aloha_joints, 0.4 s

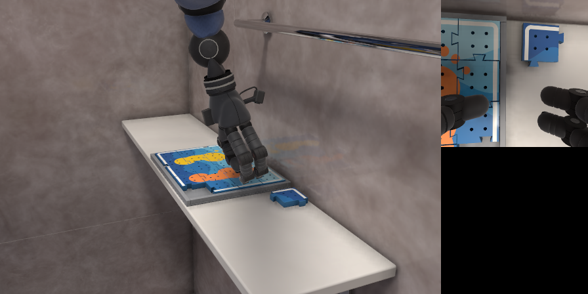R joints 116 44 -127 114 -67 -6 -112, 757 -322 56, 24 -13 -96, -5 -99 12, 53, tips 0 -39 163, 15 37 164, -15 37 163. Torso joints 580. Base. Camera 392 -1073 403, 36 87 -33, 92 -38 0
[2.025, 0.774, -2.215, 1.997, -1.177, -0.112, -1.950, 0.35, 0.000, -0.039, 0.163, 0.015, 0.037, 0.164, -0.015, 0.037, 0.163, 0.580, 0.000, 0.000, 0.000]

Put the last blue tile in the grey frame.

[1.947, 0.890, -2.153, 1.942, -1.131, -0.376, -2.103, 0.35, 0.000, -0.039, 0.163, 0.015, 0.037, 0.164, -0.015, 0.036, 0.163, 0.580, 0.000, 0.000, -0.001]
